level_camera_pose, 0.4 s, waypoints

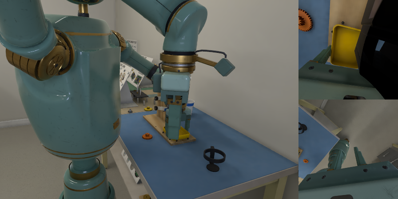R 56 187 398, 0 100 0, -21 0 -98, 36. L 143 457 926, 0 100 1, 93 0 38, 93. Base. Camera 486, 1 30 95, 100 -2 0
R514547350500600500479500402036 L536614482500600501593500538093 B500500500

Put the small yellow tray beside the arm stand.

L536614482500600501593500538108
